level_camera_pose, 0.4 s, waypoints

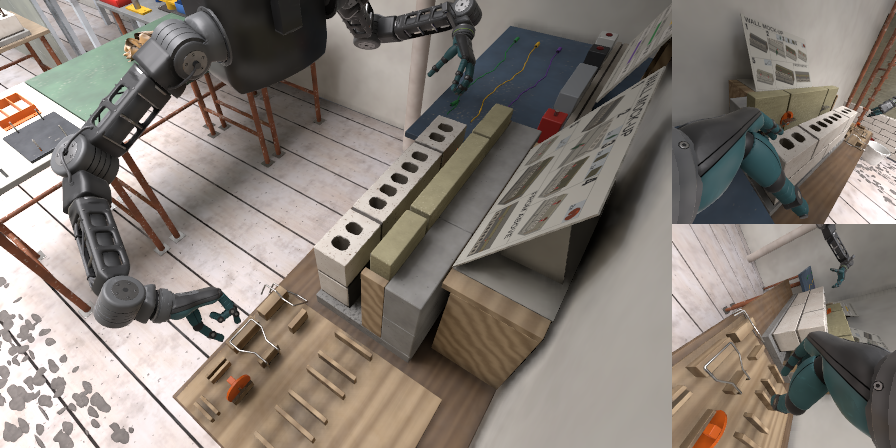R -280 766 346, 48 80 -36, 61 -1 79, 20, tips 15 22 124, 15 71 125, 6 43 74, -10 40 66. L 280 632 1045, -61 70 -37, -44 9 89, 96, tips 15 12 123, 21 -106 124, 4 -106 125, -13 -107 122. Base. Camera 1672, -5 78 63, 100 6 0
R430691336548580464561499579020t500500500i500500500m500500500r500500500 L570658511439570463456509589096t500500500i500500500m500500500r500500500 B500500500

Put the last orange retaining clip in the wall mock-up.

R418706327552575460561500579019
